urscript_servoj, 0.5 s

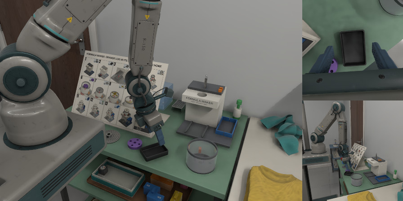R joints 43 42 9 144 16 -23 -15, 349 -197 80, 23 -17 -96, -60 -80 -1, 71. Torso joints 614. Base. Camera -264 -489 582, 79 40 -47, 45 -89 0
servoj([0.7493, 0.7264, 0.1656, 2.5111, 0.2772, -0.3965, -0.2659])
rq_move(91)
set_torso([0.614])
set_base([0.000, 0.000, 0.0000])

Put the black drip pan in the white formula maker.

servoj([0.7641, 0.8514, 0.1796, 2.5371, 0.2410, -0.5405, -0.2411])
rq_move(89)
set_base([0.000, 0.000, 0.0002])
